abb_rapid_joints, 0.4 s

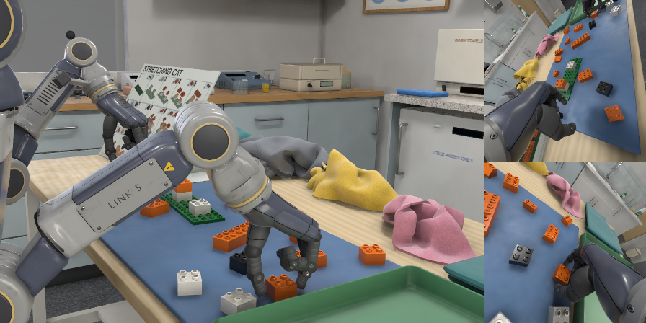R joints -17 7 35 118 3 -87 -11, 434 -278 27, 0 0 -100, 99 -13 0, 27, tips 15 18 124, 15 76 125, 6 43 74, -10 40 66, -21 39 60. L joints 42 24 -15 111 48 -115 -49, 406 261 89, 0 0 -100, -64 77 0, 27, tips 15 -18 124, 15 -76 125, 6 -44 75, -10 -40 66, -21 -39 60. Torso joints 534. Base. Camera 44 -829 338, 50 84 -22, 86 -51 2
T_ROB_R: MoveAbsJ [-17.4,6.5,35.4,117.9,3.2,-86.9,-10.9], vmax, fine, tool0;
T_ROB_R: g_MoveTo 27.2;
T_ROB_R: Set_thumb [15.0,17.7,124.0];
T_ROB_R: Set_index [15.5,76.4,125.3];
T_ROB_R: Set_middle [6.1,43.4,74.0];
T_ROB_R: Set_ring [-10.4,40.2,65.9];
T_ROB_R: Set_little [-21.1,39.1,59.7];
T_ROB_L: MoveAbsJ [41.6,24.3,-14.8,111.1,47.7,-115.2,-48.9], vmax, fine, tool0;
T_ROB_L: g_MoveTo 27.2;
T_ROB_L: Set_thumb [14.7,-17.6,124.4];
T_ROB_L: Set_index [15.3,-76.1,125.4];
T_ROB_L: Set_middle [6.3,-43.7,74.9];
T_ROB_L: Set_ring [-9.8,-40.4,66.0];
T_ROB_L: Set_little [-21.5,-39.4,59.7];
Set_torso [533.6];
Set_base [0.0,0.0,0.0];

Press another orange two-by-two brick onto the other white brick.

T_ROB_R: g_MoveTo 7.6;
T_ROB_R: Set_thumb [15.0,31.0,124.0];
T_ROB_R: Set_index [15.6,61.1,125.5];
T_ROB_R: Set_middle [6.3,43.5,74.5];
T_ROB_R: Set_ring [-10.6,40.2,65.5];
T_ROB_R: Set_little [-20.8,38.5,59.7];
T_ROB_L: g_MoveTo 27.0;
T_ROB_L: Set_thumb [14.8,-17.4,124.4];
T_ROB_L: Set_middle [6.3,-43.7,74.8];
T_ROB_L: Set_ring [-9.8,-40.4,66.1];
T_ROB_L: Set_little [-21.4,-39.5,59.7];
Set_base [-0.2,0.1,0.0];
